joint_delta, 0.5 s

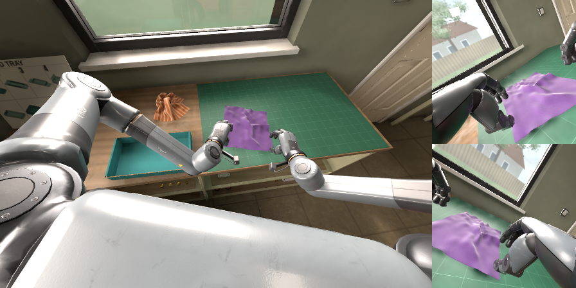R joints 55 81 -111 126 -41 -55 139, 473 -179 879, 43 19 -88, 90 1 44, 37, tips 17 20 124, 26 74 125, 6 73 124, -15 73 121. L joints 69 49 -116 123 -17 -79 135, 474 21 882, 43 -18 -89, -90 -1 -43, 37, tips 17 -20 123, 26 -73 125, 6 -74 124, -15 -74 121. Torso joints 682. Base. Head 10 60. Camera 116 11 1420, 49 9 -87, 17 -98 0

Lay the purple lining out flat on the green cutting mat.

R567570500599673525363501t500500500i500500500m500500500r500500500 L559552537589648507426501t500501500i500500500m500500500r500500500 T499 B500500500 E499500
